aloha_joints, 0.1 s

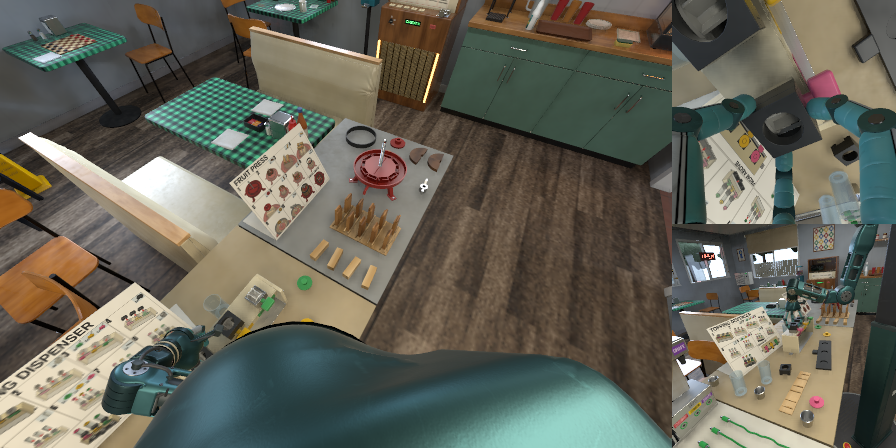R joints -56 8 104 -40 -100 -109, 333 252 172, 0 2 -100, -90 43 0, 57, tips 0 -38 152, 28 16 151, -35 20 153. Torso joints 839. Base. Head -25 55. Camera 95 -31 924, 52 -24 -82, -42 -91 0
[-0.975, 0.134, 1.809, -0.697, -1.753, -1.910, 0.38, 0.000, -0.038, 0.152, 0.028, 0.016, 0.151, -0.035, 0.020, 0.153, 0.839, 0.000, 0.000, 0.000, -0.438, 0.959]

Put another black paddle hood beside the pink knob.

[-0.975, 0.133, 1.801, -0.696, -1.747, -1.905, 0.28, 0.000, -0.027, 0.149, 0.025, 0.013, 0.150, -0.024, 0.008, 0.149, 0.839, 0.000, 0.000, 0.000, -0.438, 0.959]
